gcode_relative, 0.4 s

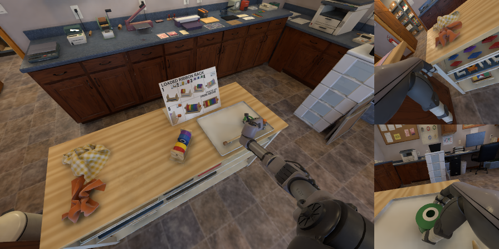R 380 -795 32, 55 -44 -70, -56 -82 7, 63, tips 17 -4 123, 23 76 126, 5 73 127, -20 145 97, -44 122 86. L 352 400 64, 0 0 -100, -100 0 0, 96, tips 15 12 123, 26 -105 124, 5 -106 125, -16 -106 122, -40 -102 103. Base. Head -42 52. Camera 216 -50 786, 46 -41 -79, -67 -74 0

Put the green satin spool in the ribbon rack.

T1 G91 G1 X5.3 Y8.3 Z36.5 A-0.4 B0.3 C0.9 S48.7
